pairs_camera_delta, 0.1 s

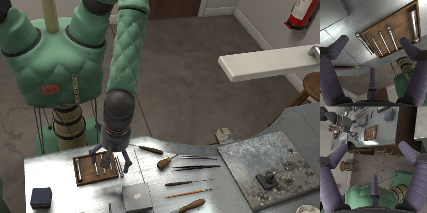R -513 -56 847, 69 71 12, -65 69 -33, 102. L -146 164 938, -18 70 69, -94 9 -33, 102. Camera 873, 11 -67 -74

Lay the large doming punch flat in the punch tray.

R: position x=+0 y=+0 z=+0 rotation rx=-0.1 ry=+0.0 rz=+0.0 | L: position x=+6 y=+0 z=+2 rotation rx=+0.5 ry=-4.5 rz=+0.5
